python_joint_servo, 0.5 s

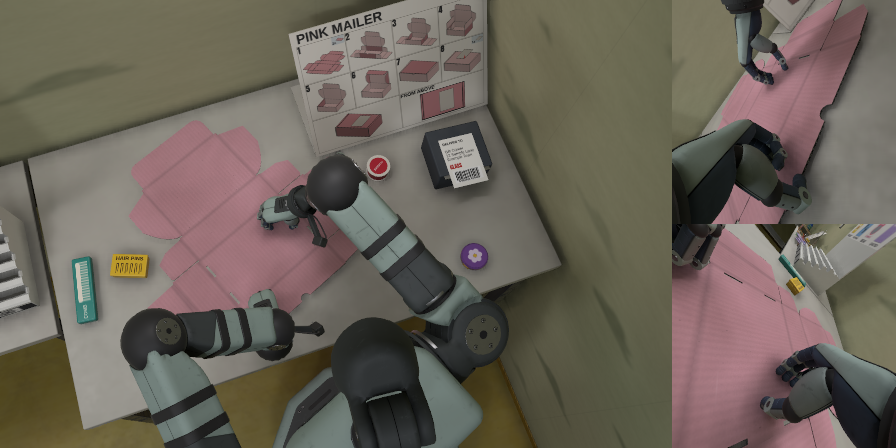R joints 117 -6 -19 105 -45 14 -44, 493 -159 815, -1 -1 -100, 71 71 -2, 33, tips 13 16 104, 18 61 105, 4 62 105, -10 63 102. L joints 106 -7 52 122 56 38 15, 359 -24 805, -5 1 -100, -94 33 5, 8, tips 15 -11 93, 17 -26 70, 5 -36 62, -8 -34 56. Torso joints 714. Base. Camera 75 55 2143, 24 -22 -95, -66 -75 0
right.servo_j([2.041, -0.112, -0.329, 1.837, -0.780, 0.248, -0.770])
right.gripper.move(0.033)
right.move_thumb(0.013, 0.016, 0.104)
right.move_index(0.018, 0.061, 0.105)
right.move_middle(0.004, 0.062, 0.105)
right.move_ring(-0.010, 0.063, 0.102)
left.servo_j([1.853, -0.129, 0.906, 2.127, 0.974, 0.671, 0.267])
left.gripper.move(0.008)
left.move_thumb(0.015, -0.011, 0.093)
left.move_index(0.017, -0.026, 0.070)
left.move_middle(0.005, -0.036, 0.062)
left.move_ring(-0.008, -0.034, 0.056)
torso.move(0.714)
base.move(0.000, 0.000, 0.000)

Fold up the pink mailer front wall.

right.servo_j([2.026, -0.115, -0.328, 1.830, -0.768, 0.241, -0.765])
right.move_thumb(0.013, 0.016, 0.105)
right.move_index(0.018, 0.062, 0.105)
right.move_middle(0.004, 0.062, 0.106)
right.move_ring(-0.010, 0.062, 0.102)
left.servo_j([1.882, -0.118, 0.925, 2.136, 0.981, 0.646, 0.268])
left.gripper.move(0.006)
left.move_thumb(0.015, -0.014, 0.092)
left.move_index(0.017, -0.026, 0.069)
